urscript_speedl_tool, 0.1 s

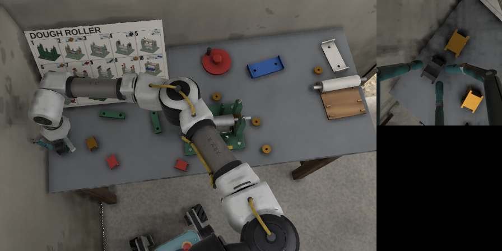R -426 1136 313, -18 98 -6, 93 19 30, 41, tips 0 -41 199, 17 10 199, -17 10 200. Base. Camera 1179, 0 95 31, 100 0 0

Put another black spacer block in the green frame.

speedl(in_tool([-0.002, 0.006, 0.027, 0.00, 0.00, 0.00]), a=5)
rq_move(196)
set_thumb([0.000, 0.000, 0.000])
set_index([0.000, 0.000, 0.000])
set_middle([0.000, 0.000, 0.000])
set_base([0.000, 0.000, 0.00])
